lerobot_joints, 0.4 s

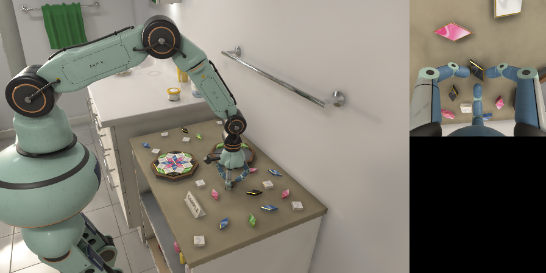R joints 16 60 85 2 31 -67, 534 -162 18, 0 0 -100, 65 76 0, 32, tips 0 -25 133, 21 12 132, -21 12 133. Torso joints 319. Base. Camera 73 -918 732, 37 78 -51, 90 -43 -1
{"j1.pos": 16.3, "j2.pos": 60.1, "j3.pos": 84.7, "j4.pos": 1.8, "j5.pos": 31.1, "j6.pos": -66.9, "grip.pos": 23, "thumb_x.pos": 0.0, "thumb_y.pos": -24.6, "thumb_z.pos": 132.6, "index_x.pos": 20.8, "index_y.pos": 12.3, "index_z.pos": 132.1, "middle_x.pos": -20.6, "middle_y.pos": 11.7, "middle_z.pos": 132.6, "t1.pos": 318.7, "forward.pos": 0.0, "left.pos": 0.0, "turn_left.pos": 0.0}

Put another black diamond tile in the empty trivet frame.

{"j1.pos": 16.4, "j2.pos": 61.5, "j3.pos": 84.4, "j4.pos": 1.9, "j5.pos": 30.0, "j6.pos": -65.8, "grip.pos": 23, "thumb_x.pos": 0.0, "thumb_y.pos": -24.5, "thumb_z.pos": 132.6, "index_x.pos": 20.8, "index_y.pos": 12.4, "index_z.pos": 132.1, "middle_x.pos": -20.5, "middle_y.pos": 11.8, "middle_z.pos": 132.5, "t1.pos": 318.7, "forward.pos": -0.1, "left.pos": 0.0, "turn_left.pos": 0.0}
